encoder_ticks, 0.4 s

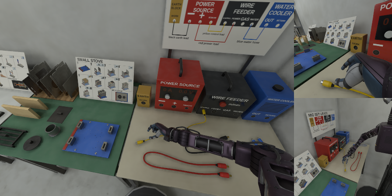R joints 47 39 -95 95 14 -8 96, 421 27 77, -20 69 -70, 94 34 6, 17, tips 12 19 105, 12 60 105, 5 37 62, -8 34 56, -18 33 50. Torso joints 832. Base. Head 7 48. Camera 130 7 701, 66 8 -75, 12 -99 0
2588,2492,973,3133,2212,1961,3138,17,12,19,105,12,60,105,5,37,62,-8,34,56,-18,33,50,832,0,0,2048,2125,2598

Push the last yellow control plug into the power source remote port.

2651,2447,871,3067,2262,2015,3146,17,12,19,105,13,60,106,5,37,62,-9,34,56,-18,33,49,832,0,0,2048,2125,2598
